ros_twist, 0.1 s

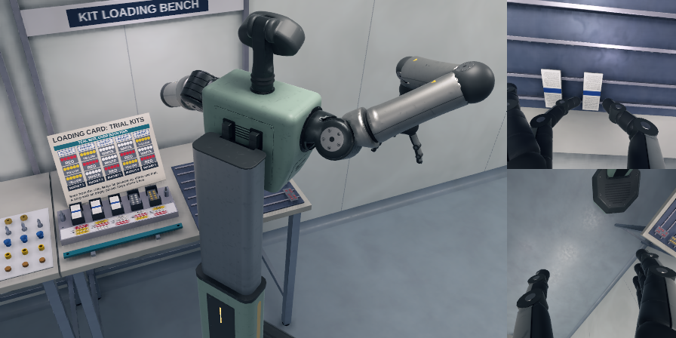R 412 -314 398, 0 0 -100, 0 100 0, 126, tips 0 -75 145, 23 74 147, 0 74 147, -23 74 147. L 491 442 58, 0 0 -100, -83 56 0, 32, tips 0 26 145, 23 -103 129, 0 -24 147, -23 -103 129. Base. Camera -956 -644 1312, 67 44 -60, 56 -83 1

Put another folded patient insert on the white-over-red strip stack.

right_twist: {linear: {x: -0.003, y: 0.001, z: 0.001}, angular: {x: 0.00, y: 0.00, z: 0.00}}
right_gripper: {position: 0.126}
right_thumb: {thumb_x: 0.000, thumb_y: 0.000, thumb_z: 0.000}
right_index: {index_x: 0.000, index_y: 0.000, index_z: 0.000}
right_middle: {middle_x: 0.000, middle_y: 0.000, middle_z: 0.000}
right_ring: {ring_x: 0.000, ring_y: 0.000, ring_z: 0.000}
left_twist: {linear: {x: 0.002, y: 0.002, z: -0.003}, angular: {x: 0.00, y: 0.00, z: 0.00}}
left_gripper: {position: 0.033}
left_thumb: {thumb_x: 0.000, thumb_y: 0.000, thumb_z: 0.000}
left_index: {index_x: 0.000, index_y: 0.000, index_z: 0.000}
left_middle: {middle_x: 0.000, middle_y: 0.000, middle_z: 0.000}
left_ring: {ring_x: 0.000, ring_y: 0.000, ring_z: 0.000}
cmd_vel: {linear: {x: 0.000, y: 0.000}, angular: {z: 0.00}}
